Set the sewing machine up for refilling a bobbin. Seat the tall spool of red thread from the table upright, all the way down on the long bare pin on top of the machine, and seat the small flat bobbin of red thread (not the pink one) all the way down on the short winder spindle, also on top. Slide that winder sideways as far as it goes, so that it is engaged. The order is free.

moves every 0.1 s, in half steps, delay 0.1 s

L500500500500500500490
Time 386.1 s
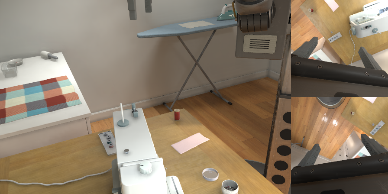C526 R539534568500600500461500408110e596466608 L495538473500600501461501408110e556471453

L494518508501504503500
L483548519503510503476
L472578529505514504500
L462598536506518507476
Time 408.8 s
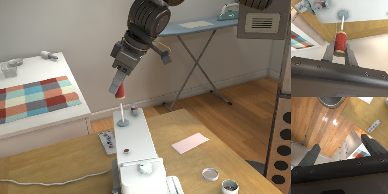C526 R539514567500600500461500408110e596446608 L474575418451587511478500403026e566487412

L502498501
hold
L500502500
L499514502
L498528504
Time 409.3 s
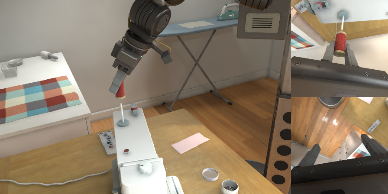C526 R539514567500600500461500408110e596446608 L474575418451587511478500403026e566487412

L498534504
L499532502
L500520500
hold
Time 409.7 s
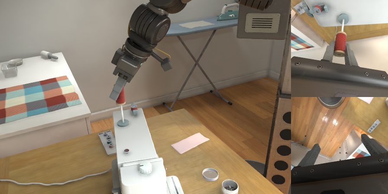C526 R539514567500600500461500408110e596446608 L474581419451587511478500403026e564490411

hold
hold
hold
L500516500
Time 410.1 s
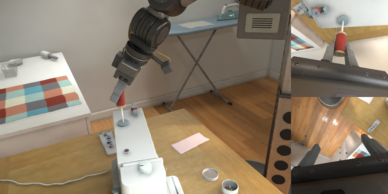C526 R540514567500600500461500408110e596446608 L474582419451587511478500403026e564491411

L500536500
L500556500
L500558500
L502550501
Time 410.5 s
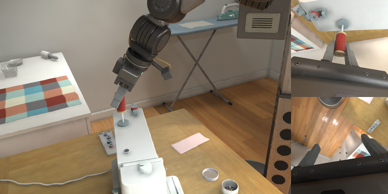C526 R540514568500600500461500408110e596446608 L474587419451587511478500403026e563494410

L502536501
L502518501
L502506501
hold
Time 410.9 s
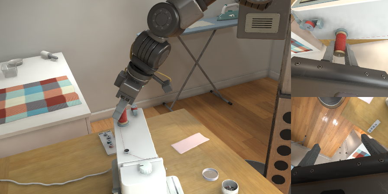C526 R539514567500600500461500408110e596446608 L474595419451587511478500403026e561499409

hold
hold
L499502502500500500515
hold
hold
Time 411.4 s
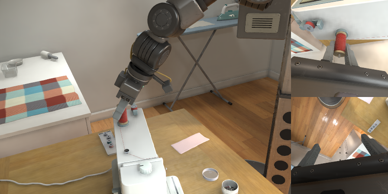C526 R540514567500600500461500408110e596446608 L474595419451587511478500403030e561499409

L500500500
L503484499
L507456499
L514428497500500500513e526446511
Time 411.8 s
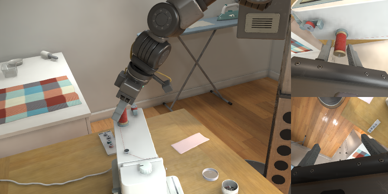C526 R539514567500600500461500408110e596446608 L474594418451587511478500403041e561499409

L528412495e539430515
L536414492500500500506e547432516
L541426492
L532452492
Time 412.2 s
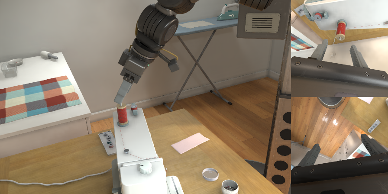C526 R540514568500600500461500408110e596446608 L480579417451587511478499403061e568488411

L518476495
hold
hold
hold
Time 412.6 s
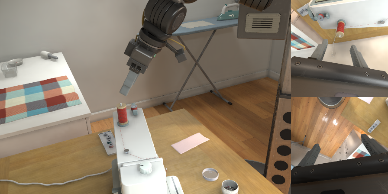C526 R540514567500600500461500408110e596446608 L483574417451587511478500403061e573483413

L499500502
hold
hold
hold
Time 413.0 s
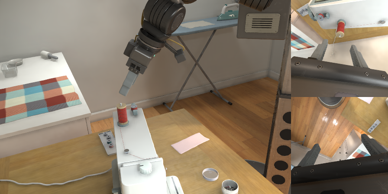C526 R540514568500600500461500408110e596446608 L483574417451587511478500403061e573483413

hold
hold
hold
hold
hold
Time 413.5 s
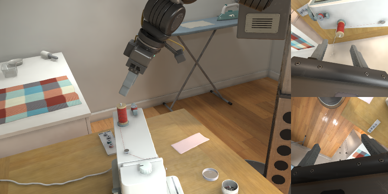C526 R539514567500600500461500408110e596446608 L482574417451587511478500403061e573483413

hold
hold
hold
hold
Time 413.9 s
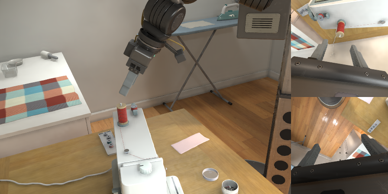C526 R539514567500600500461500408110e596446608 L483574417451587511478500403061e573483413

done
